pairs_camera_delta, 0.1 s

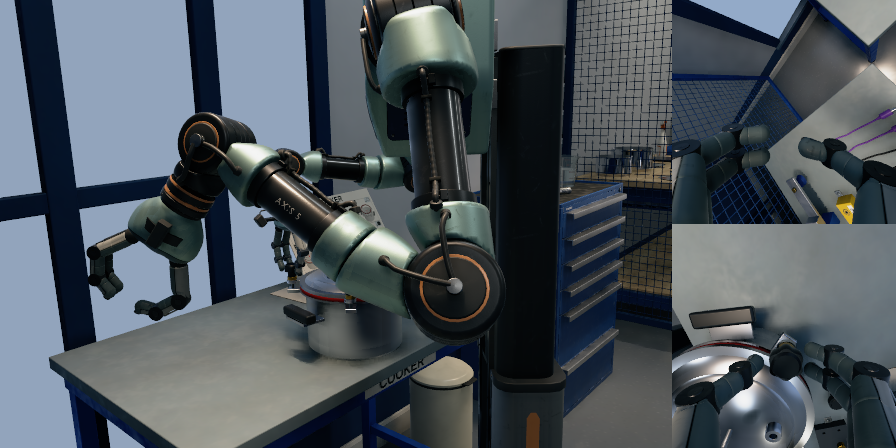R -101 96 1368, 4 98 20, -55 -15 82, 41, tips 0 -29 145, 12 29 147, -12 28 146. L -265 99 742, -55 81 21, 84 55 6, 25, tips 0 22 130, 12 -20 131, -12 -20 130. Base. Camera 556, -4 -98 -20

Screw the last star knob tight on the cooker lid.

R: position x=+1 y=+0 z=+1 rotation rx=-1.5 ry=-27.6 rz=-5.8 grip=+1 thumb thumb_x=+0 thumb_y=+0 thumb_z=+0 index index_x=+0 index_y=+0 index_z=+0 middle middle_x=+0 middle_y=+0 middle_z=+0 | L: position x=+0 y=+0 z=+0 rotation rx=+0.0 ry=+0.0 rz=+0.0 thumb thumb_x=+0 thumb_y=+1 thumb_z=+0 index index_x=+0 index_y=+0 index_z=+0 middle middle_x=+0 middle_y=+0 middle_z=+0 | base forward=+0 left=+0 turn_left=+0.0
